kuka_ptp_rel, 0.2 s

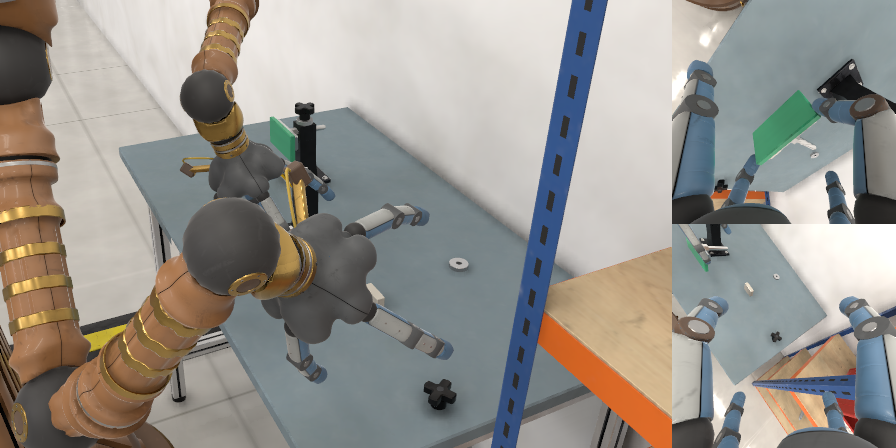R joints 99 38 -28 115 87 -115 64, 404 -660 304, 68 36 -64, 34 -93 -15, 195, tips 0 -110 179, 109 0 179, 0 109 179, -109 0 179. L joints -4 92 -106 115 67 -86 33, 470 -206 129, 37 -1 -93, 0 100 -1, 113, tips 0 66 179, 128 0 172, 0 -67 179, -117 0 177. Torso joints 379. Base. Camera 45 -1270 826, 39 76 -52, 89 -45 2

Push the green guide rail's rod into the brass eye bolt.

R: PTP_REL {A1 0.03, A2 -0.12, A3 -0.04, A4 -0.02, A5 -0.11, A6 0.00, A7 -0.14}
L: PTP_REL {A1 4.23, A2 0.53, A3 -0.48, A4 6.79, A5 -1.05, A6 -0.74, A7 2.50}
L: GRIP(98.6)
SET_torso({t1 1.2})
